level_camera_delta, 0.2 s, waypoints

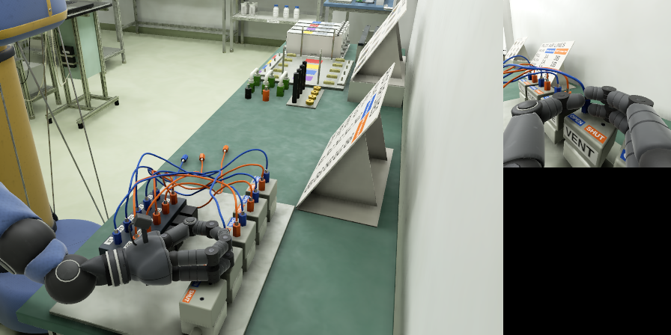R -32 507 638, 92 -2 38, 38 -6 -92, 1, tips 0 -15 160, 15 4 160, -15 12 161. Camera 622, 1 49 87, 100 -2 0

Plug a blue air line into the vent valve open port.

R500504501500500500499t500519487i500488492m500484491
